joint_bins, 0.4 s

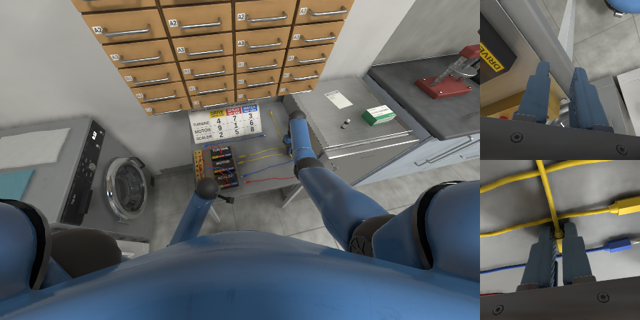R joints 9 39 46 -6 -102 161, 582 -313 17, -29 -5 -96, 17 -99 0, 12. L joints -28 -16 128 -9 -107 86, 324 121 51, 13 9 -99, -86 50 -7, 24. Torso joints 624. Base. Camera 97 -3 794, 50 -2 -86, -4 -100 0

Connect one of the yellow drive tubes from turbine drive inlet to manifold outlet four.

128 125 144 128 114 126 0 128 128 128 128 128 128 65 128 128 128 128
